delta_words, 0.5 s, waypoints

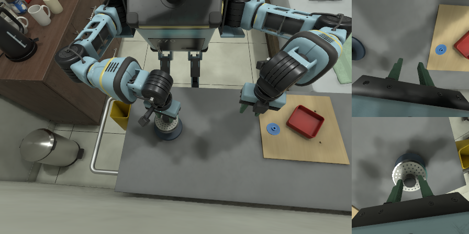R -67 594 252, 0 100 0, -92 0 39, 40. L 227 535 245, 0 100 0, 97 0 -26, 40. Base. Camera 709, -4 92 39, 100 5 0

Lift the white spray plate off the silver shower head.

R down 7 away 1 cw 15 L up 1
